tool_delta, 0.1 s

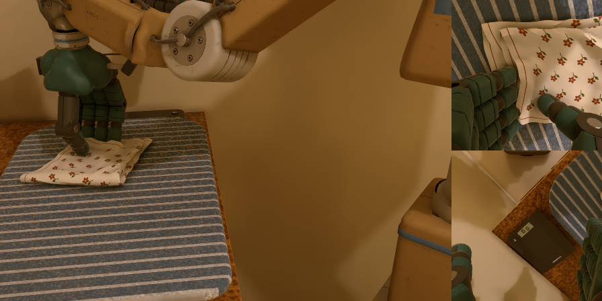R -94 248 1071, 0 100 0, -62 0 -78, 156, tips 0 -96 181, 43 93 184, 14 93 184, -14 93 184, -43 93 184. L -270 404 837, 0 100 1, -21 1 -98, 27, tips 0 29 180, 43 -25 184, 14 -25 184, -14 -25 184, -43 -25 184. Camera 515, -1 46 89, 100 1 0

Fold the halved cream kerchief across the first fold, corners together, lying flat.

R500499500 L500504502500500500493t500496501i500504500m500504500r500504500l500504500
